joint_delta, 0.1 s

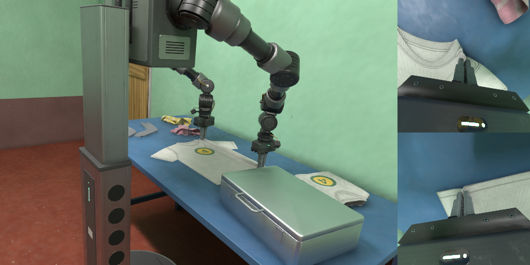R joints 66 16 -118 63 -49 -6 53, 518 -209 28, 0 0 -100, -100 4 0, 4. L joints 60 18 -103 55 -56 -11 34, 537 230 27, 0 0 -100, 100 -4 0, 4. Torso joints 930. Base. Camera -501 -994 541, 61 74 -29, 78 -61 8

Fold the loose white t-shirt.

R515510508529484493511501 L512515508535482490516501 B500500500
